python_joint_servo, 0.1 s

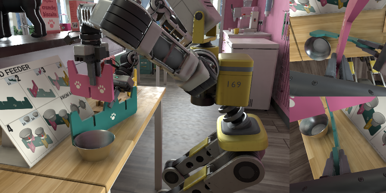R joints 136 -1 -133 113 -22 -2 -24, 377 135 103, 20 68 -70, 96 -28 0, 9. L joints 141 50 -119 108 -57 92 35, 380 223 215, 0 0 -100, -29 -96 0, 9. Torso joints 231. Base. Camera 17 911 408, 26 -92 -31, -96 -26 -2
right.servo_j([2.373, -0.012, -2.329, 1.968, -0.385, -0.033, -0.413])
right.gripper.move(0.009)
left.servo_j([2.463, 0.865, -2.073, 1.893, -0.989, 1.614, 0.605])
left.gripper.move(0.009)
torso.move(0.231)
base.move(0.000, 0.000, 0.000)

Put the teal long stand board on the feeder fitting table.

right.servo_j([2.382, -0.028, -2.340, 1.971, -0.378, -0.048, -0.407])
right.gripper.move(0.000)
left.servo_j([2.438, 0.876, -2.086, 1.931, -1.024, 1.581, 0.622])
left.gripper.move(0.000)
